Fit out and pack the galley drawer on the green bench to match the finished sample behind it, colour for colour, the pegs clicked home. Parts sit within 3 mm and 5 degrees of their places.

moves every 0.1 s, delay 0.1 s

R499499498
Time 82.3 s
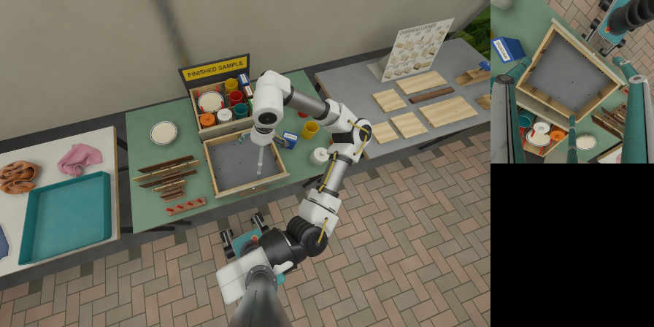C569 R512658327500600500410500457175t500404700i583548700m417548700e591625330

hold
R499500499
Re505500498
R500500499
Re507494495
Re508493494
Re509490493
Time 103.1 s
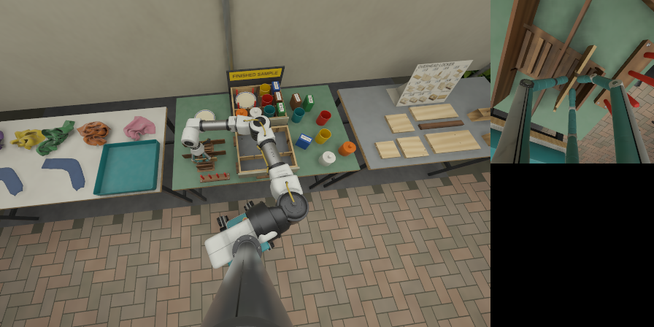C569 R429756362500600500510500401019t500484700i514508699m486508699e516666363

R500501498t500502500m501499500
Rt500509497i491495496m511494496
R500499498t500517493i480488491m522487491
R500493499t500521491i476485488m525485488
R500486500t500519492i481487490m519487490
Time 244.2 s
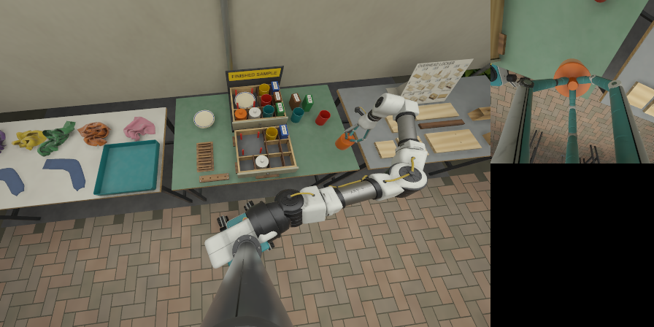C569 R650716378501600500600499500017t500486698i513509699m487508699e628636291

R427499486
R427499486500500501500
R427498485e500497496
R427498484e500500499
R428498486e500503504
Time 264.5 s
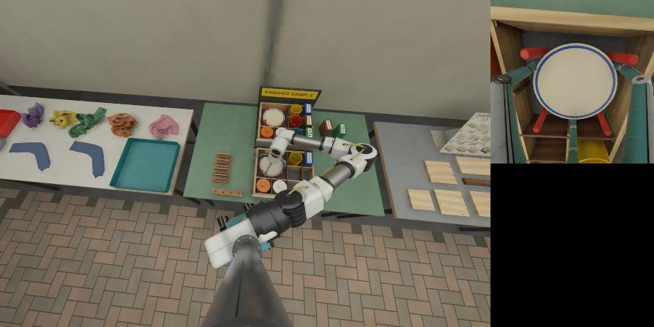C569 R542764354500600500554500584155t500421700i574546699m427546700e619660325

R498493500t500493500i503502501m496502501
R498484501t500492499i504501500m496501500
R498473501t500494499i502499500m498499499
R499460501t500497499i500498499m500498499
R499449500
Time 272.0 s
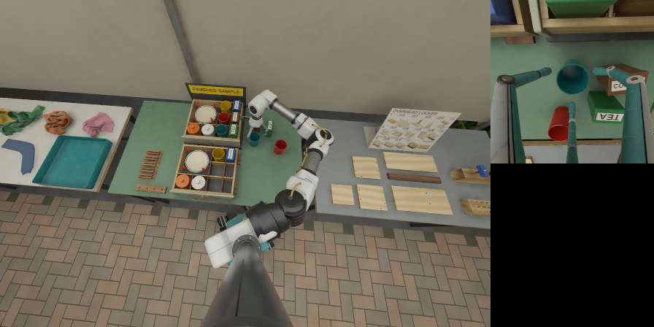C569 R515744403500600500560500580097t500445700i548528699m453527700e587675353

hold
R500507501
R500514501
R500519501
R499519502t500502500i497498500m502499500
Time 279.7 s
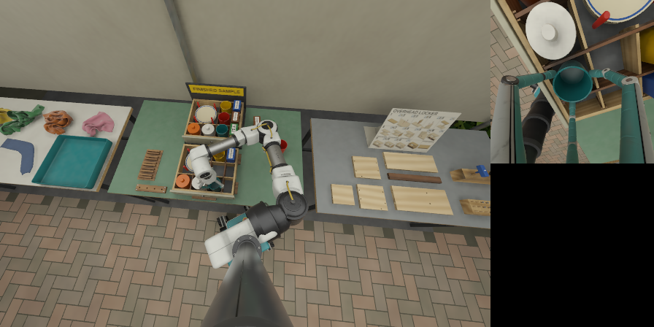C568 R450747320501600502584498554076t500457699i539523700m462522700e526675366

R500492501t500497500i501501500m498501500
R500480501t500494501i505503500m495503500
R501467503499501500500
R506453511499504500500
R513447522499507500500t500499500m498501500
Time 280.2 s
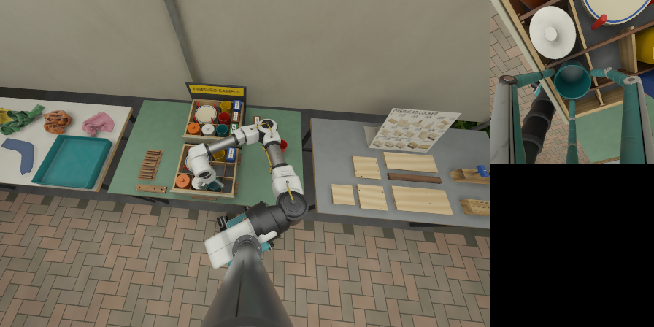C569 R450743320501600501584498554087t500450699i543525699m457525700e525673366

R523454537500509500500
R532466549500509500500
R538481559500508500500
R541491563500508500500
R542498565500507500500
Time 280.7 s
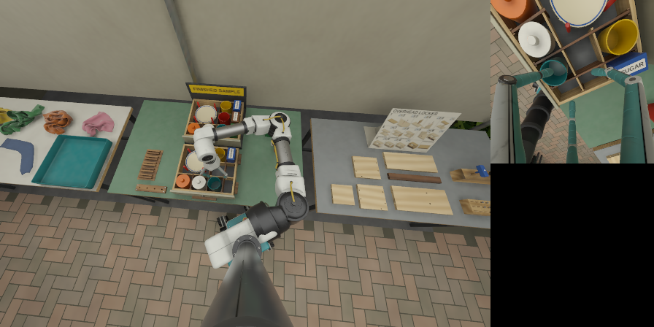C568 R459726334501600501589499545089t500449700i544526699m456526700e540664369

R542500565500507500500
R542501566500507500500
R542501566500508500500
R541501566500508500500e545493488
R540501566500508500500
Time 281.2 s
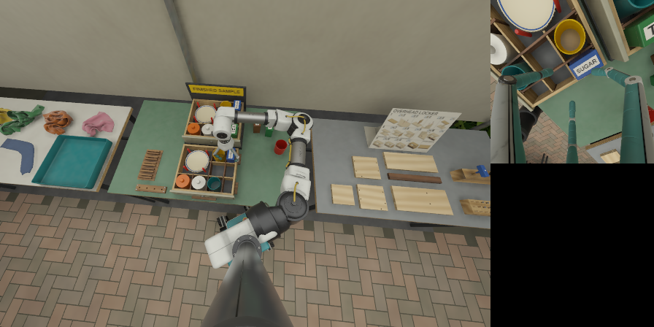C569 R476725360501600500593499536089t500449700i544526699m456526700e564662366

R540501565501507500500
R540502565501507500500
R540502564501507500500
R540501564500508500500
R539501564500508500500
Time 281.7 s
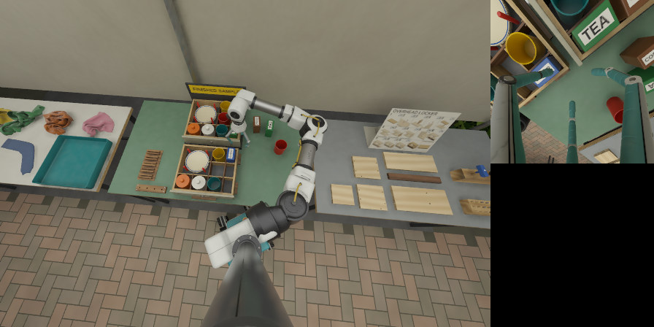C569 R492726386500600500597500526090t500449700i544526699m455526700e577661361

R539501565501508500500
R539501565501507500500
R540502565501507500500
R540504564501507500500
R539509562501508499500
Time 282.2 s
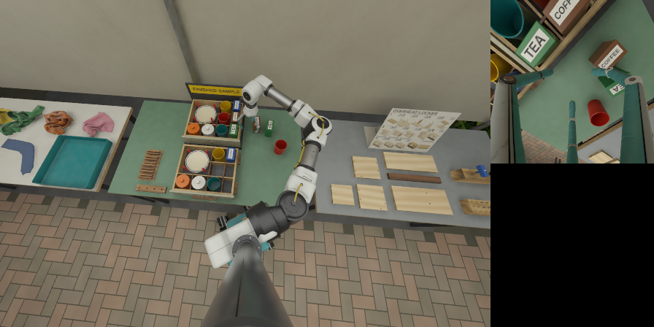C569 R508726411500600499599500515090t500449700i544526699m455526700e580660360

R535521555501508499500
R529532545501508499500
R518538530501507500500
R509536517501505500500
R503524507501503500500
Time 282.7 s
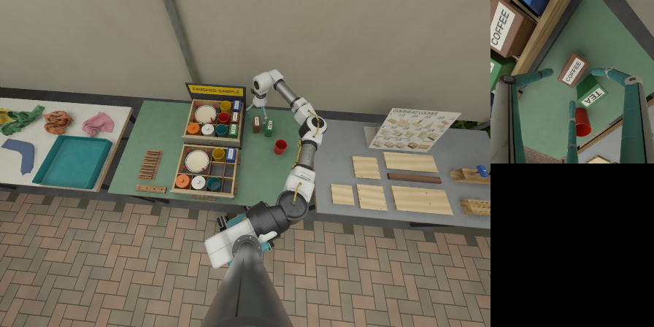C569 R522735432500600499600500504090t500449700i544526699m455526700e575662361

R500513502
hold
hold
hold
hold
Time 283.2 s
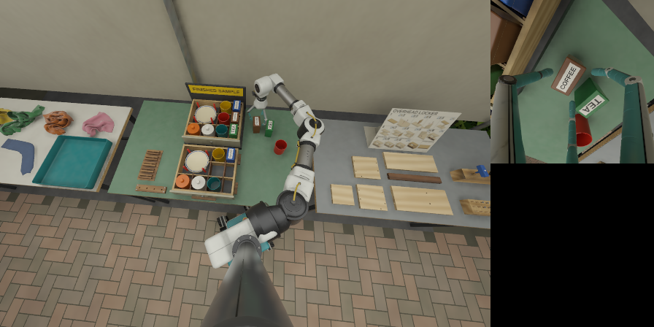C569 R523741434500600500600500502090t500449700i544526699m455526700e574665361

hold
R498500500
R497500499
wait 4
R499508500
R500516501
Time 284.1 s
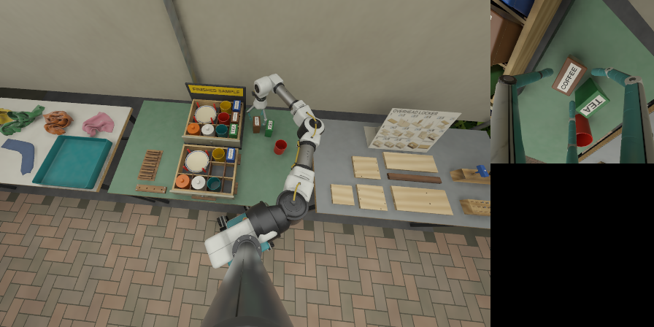C569 R522741433500600500600500502090t500449700i544526699m455526700e574665361

R500522501
R500522501t500503500i498498500m502499500
R499517500t500508500i493496500m507496500
R499511500t500512500i490494500m510494500
R499506500t500512500i490494500m510494500
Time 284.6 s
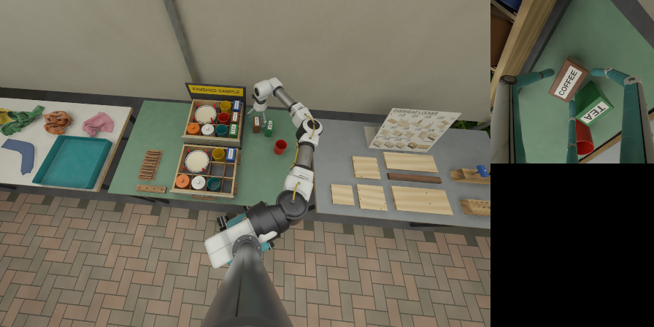C569 R522748434500600500600500502083t500453700i542524699m458524700e573668361

R499502500t500512500i490494500m510494500
Rt500501500i499499500m501499500
Rt500512497i487491497m512491497
Rt500523494i474483492m525483492
R499499500t500532491i467478488m533478488
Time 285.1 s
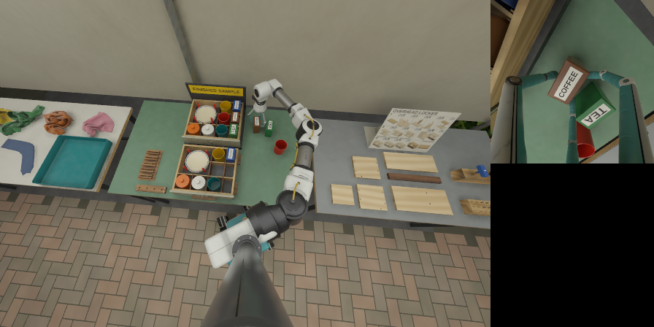C569 R522749434500600500600500502063t500461700i531520699m468520699e573668361

R499493500t500532491i477478490m525478490
R499485500t500531492i488477494m513478494
R499474500t500530492i492476495m508477495
R499464500i493475495m507476495
R499453500i493475494m506476495
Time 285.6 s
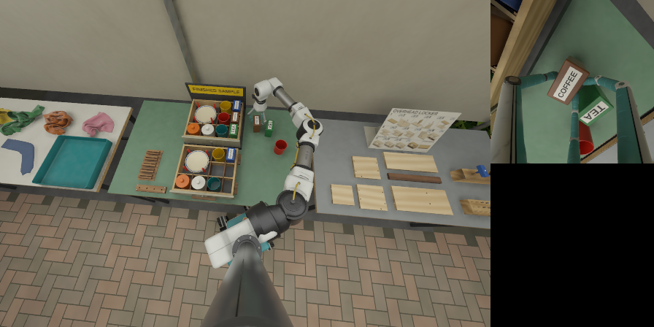C569 R523746434500600500600500502045t500461699i517518696m484517696e574667361

R499446500i495476495m505476495
R498446499i496476495m504477495e501475502
R498452498i497476495m502477496
R498467498i481484492m519484492
hold
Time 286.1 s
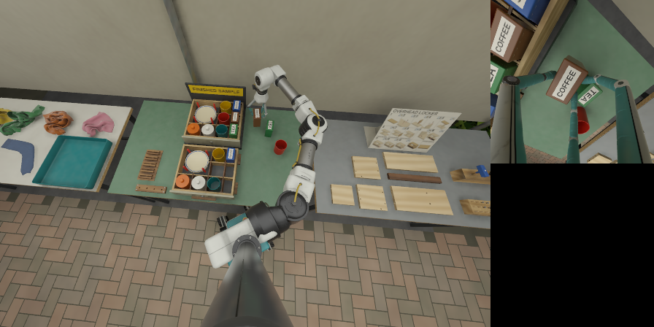C569 R522726434500600500600500502045t500458699i517515696m483515696e575658361

hold
Ri486481493m515479492
hold
Ri488479493m512479493
R499493499
R498481497500501500500
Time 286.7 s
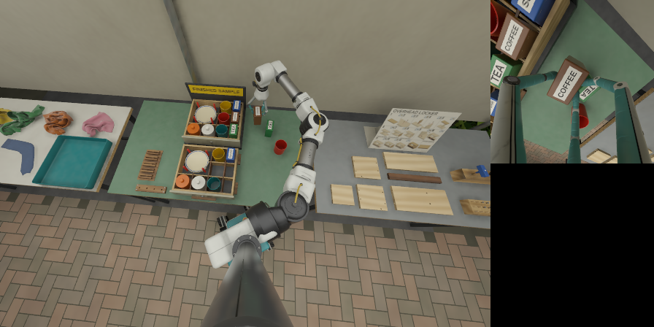C569 R522722433500600500600500502042t500460698i513517696m488517696e575657361

R494467490i488478493m511478493
R488458478500502500500
R480460462500502500500
R473470448500502500500i490478493m511478493
R468482438500502500500
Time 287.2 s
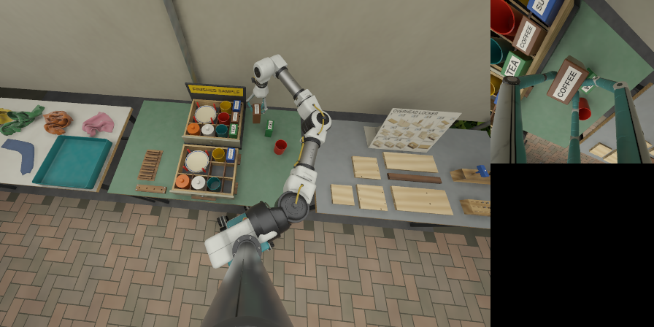C569 R519711428500600500600500500041t500460698i513517696m487517696e577653361

R466492434499502500500
R465498434499502501500i491478493m510477493
R464502435499502501500
R464502436499502501500
R464501436499502500500
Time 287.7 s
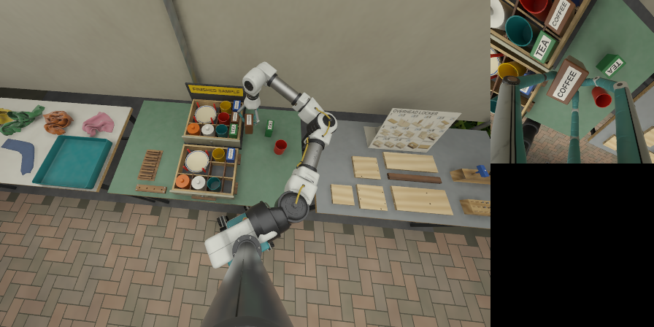C569 R506706403499600501600501497041t500460698i513516695m487516696e582653358

R464500435498502500500i492478494m509477493e490500505
R465501434498502500500i486483493m515483493e487498506
R465501434499502501500e484499507
R465499435499502501500
R465500436
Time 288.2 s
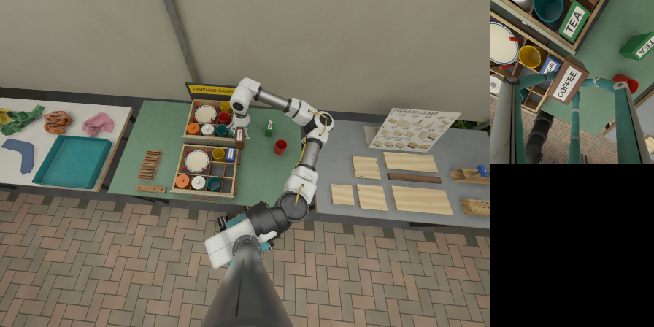C569 R492707377499600501600501494041t500461698i512517695m488517696e578653360

R465501436499502500500
R467509438499502500500
R469520442
R476535453499502501500
R484548469499502501500
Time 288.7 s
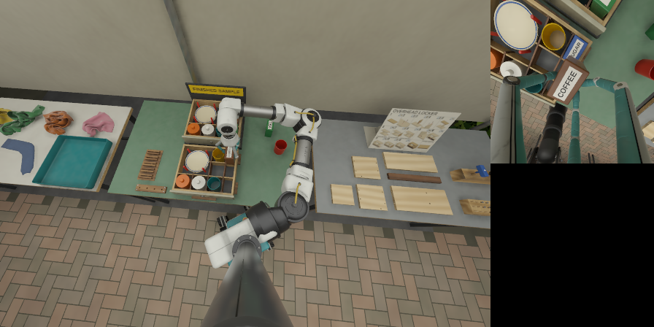C569 R479709351499600501600501492041t500461698i512517695m488517696e565655365

R493551483
R497546493
R499533498
R500519500
R500508501
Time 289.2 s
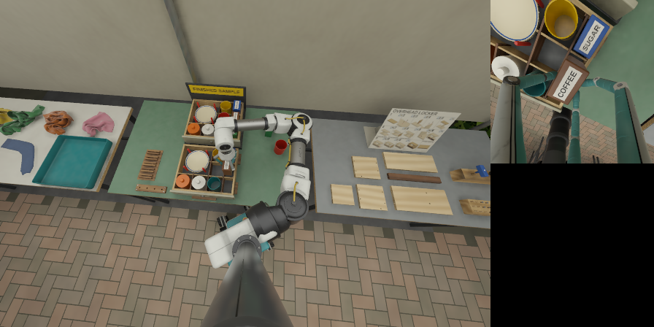C569 R475727343498600500599502490041t500461698i512517695m488517695e561664366

Ri487481493m513481493
hold
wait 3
R501500502
Re501496500
hold
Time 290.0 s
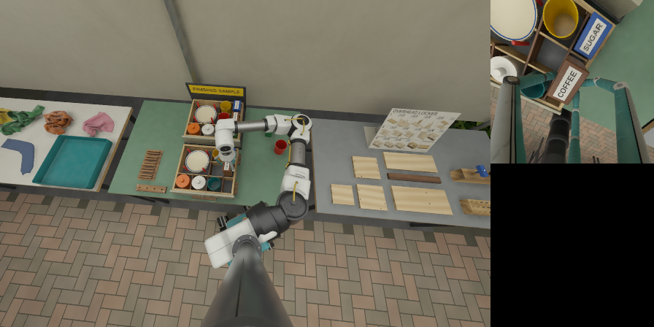C569 R475729343498600500599502490041t500460698i512517695m488517695e562665366

hold
hold
hold
R500504501
R500508501
R500513501
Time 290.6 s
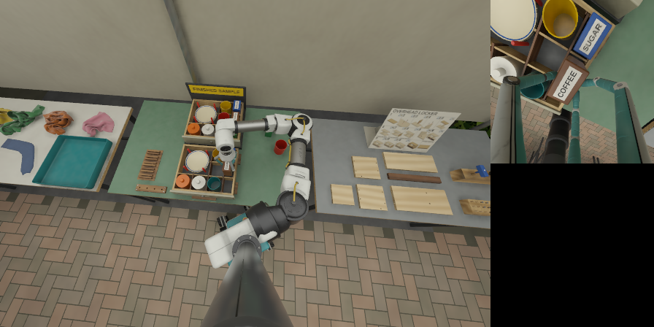C569 R475729343498600500599502490041t500460698i512517695m488517695e562664366

R500514501
hold
R500506501
hold
hold
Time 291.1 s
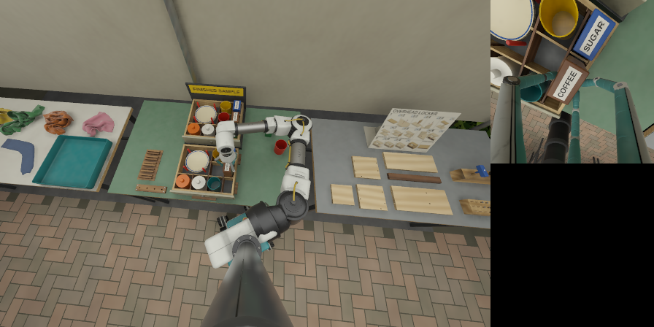C569 R475734343498600500599502490041t500460698i512517695m488517695e562666366

R500500501m512480493
hold
R500502501
R501507501500500501500i487482493m513482493
R501514501
R502521500
R502525500
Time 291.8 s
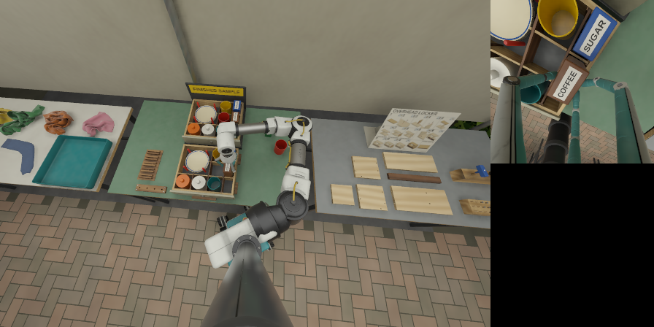C569 R475736343497600500599503490041t500461698i512517695m488517695e563667365

R502526501
R501523501
R501519501
R500512501
R500507501
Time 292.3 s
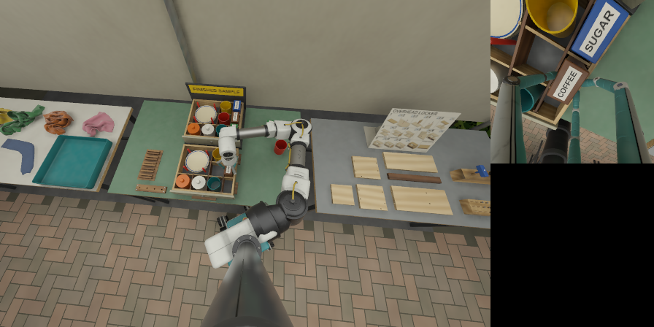C569 R476745343497600500599503490041t500461698i512517695m488517695e564671364

hold
R500501500
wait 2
R499502501t500516497i493491497m507491497
Rt500501500i500500501m500500501
Rt500499500i501500500m499500500
R500500501t500498500i502500500m498500500
R500498501t500498500i502500500m498500500
R500493501t500498500i503500500m497500500
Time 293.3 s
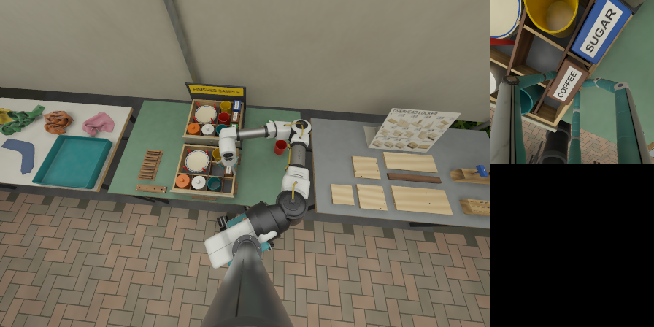C569 R475746343497600500599503490045t500458698i512519696m488519696e564672364

R500482502t500491500i517504502m483504502
R502471504t500497501i515502503m485502503
R516466511t500494501i517503503m483503503
R532469519500501499500t500492501i515504502m484504502
R547478526t500487501i516506501m483506501
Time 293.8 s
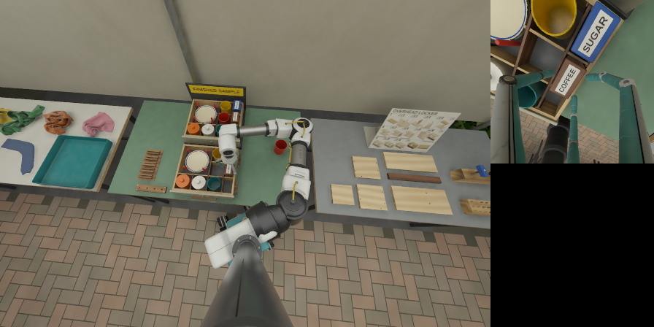C569 R477739344497600500599503490069t500452699i530522699m470522699e566669364

R555487530t500492500i512505500
R558494532t500498500i506502500e560485473
R558498533t500502500
R559500534t500504500i501500500m499500500
R561501533500500499500t500504500
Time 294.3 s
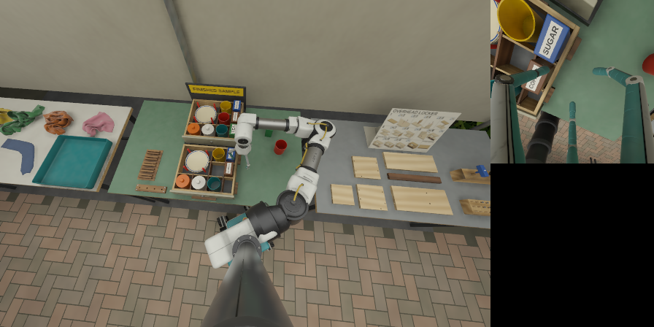C569 R499732356497600500599503489098t500441700i547527700m454528700e592662352

R562502533
R563502532
R561501532500501499500
R560500532
R559500532
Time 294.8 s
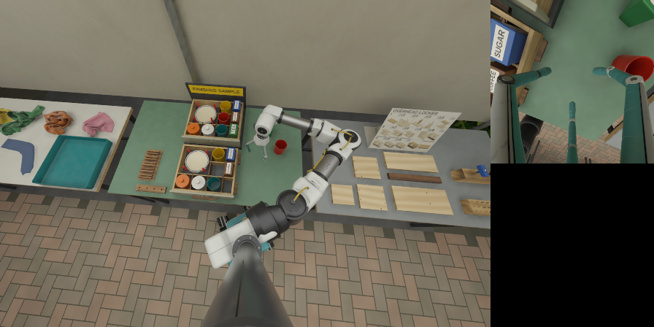C569 R522733368498600500599502489097t500445700i547527700m453527700e607659340

R560501532
R560502532500500498500
R560505531
R554513528
R547521524500501499500
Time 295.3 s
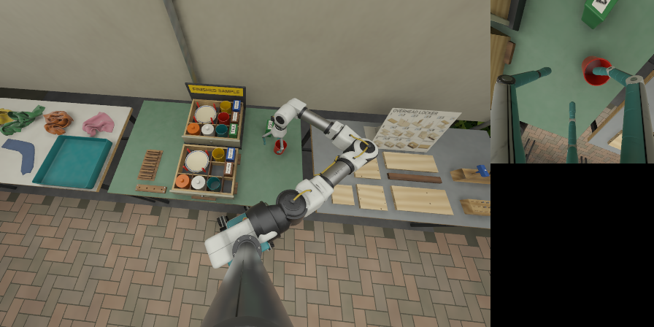C569 R549733382499600500599501488097t500445700i547527700m453527700e618655326

R532526517
R517527511
R505519505501500499500
R500511502
hold
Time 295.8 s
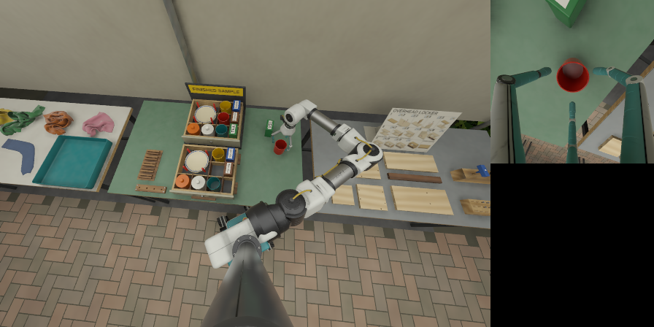C569 R559742387500600499599500488097t500445700i547527700m453527700e619655324

hold
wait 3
R498500500
R497500500
hold
hold
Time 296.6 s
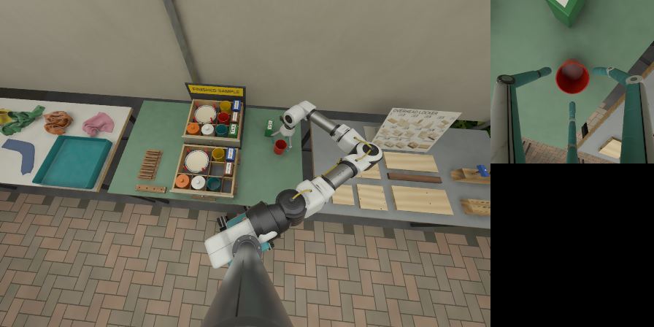C569 R559743387500600500599500488097t500445700i547527700m453527700e619655324

hold
hold
R499508501
R500515502
R500521502
R500520502t500502500i498499500m502499500
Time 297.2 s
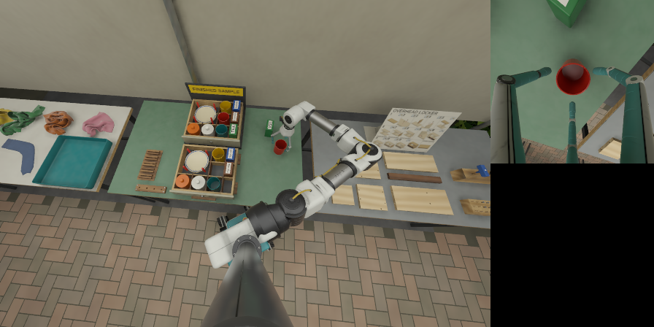C569 R559745387500600500599500488097t500445700i547527700m453527700e619656324

R499515501t500508500i493496500m507496500
R499509501t500511500i490494500m510494500
Rt500512500i490494500m509494500
R499502500t500507499i491495499m509495499
Rt500516497i479488496m522488496
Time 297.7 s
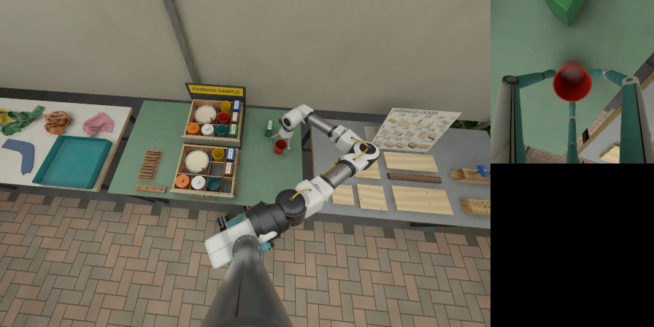C569 R559750388500600500599500488076t500456700i539522700m461522700e618657325

Rt500527493i466480490m535480490
R499496500t500527494i465480490m535479490
R499490501t500523495i468481491m531480491
R499481501t500520496i471482492m528482492
R499475501t500519497i473483494m526483493
R499471501t500518497i475484494m525484494
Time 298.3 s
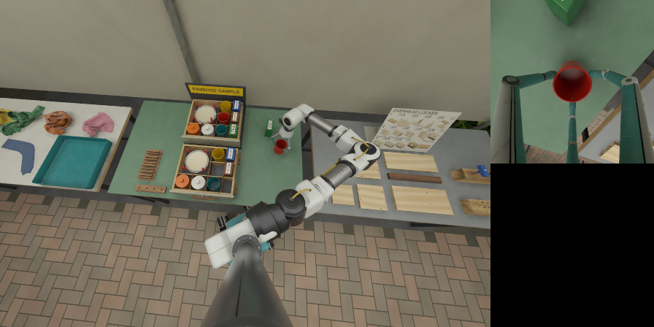C569 R559748387500600500599500488072t500458698i537522699m463522699e619656325

R499471501i475485494
R499479501t500518497m525485494
hold
hold
hold
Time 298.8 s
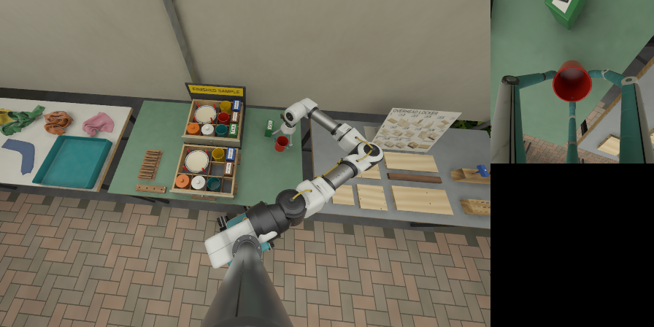C569 R560739388500600500599500488072t500458699i537522699m463522699e620655324

hold
R497487500
R495473499
R489455497
R482445493
R467447487
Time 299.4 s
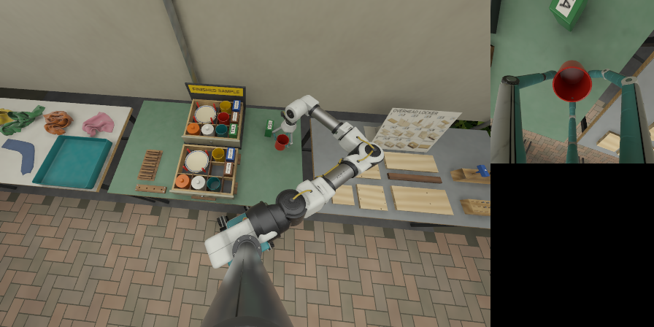C569 R559732387500600500599500488072t500458699i537522699m463522699e620654323

R453457481e486498521
R441473477499500499500e480500529
R435487475e476499533
R432496474e470504536
R430499473e466504538
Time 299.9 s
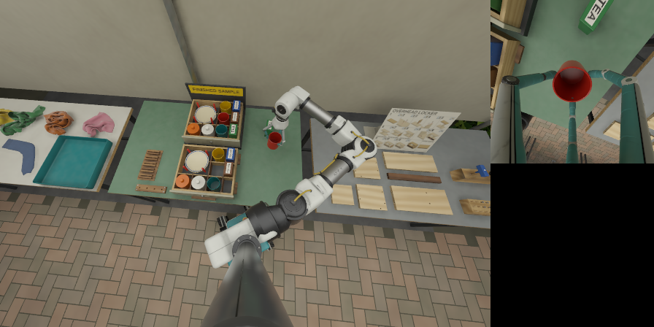C569 R541716380500600500599500488072t500458699i537522699m463522699e614654332

R429499471
R428499470
R429500471
R429500472
R430500473e442503537
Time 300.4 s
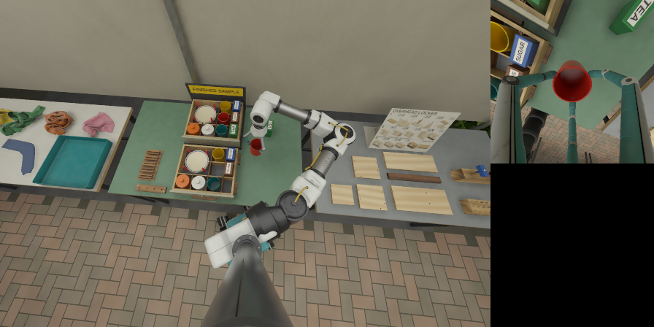C569 R513716369501600500599499488072t500458699i537522699m464522699e597657349

R431499473t500517498i476484495m524484494
R431499473
R431499473
R430499474
R429500474t500519497i475485494
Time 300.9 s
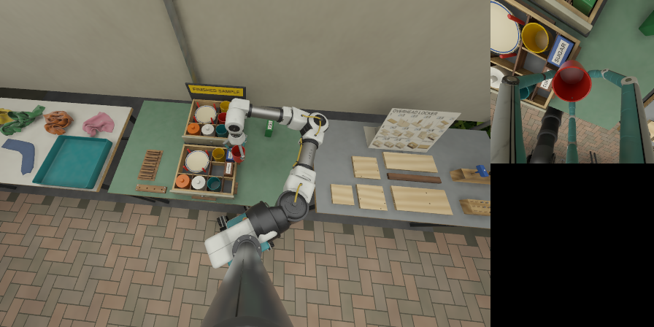C569 R486716358501600500599499488072t500457699i537521699m463521699e572658363

R430503474500500500500
R433507475e426500509
R444519478
R458531483
R476538489
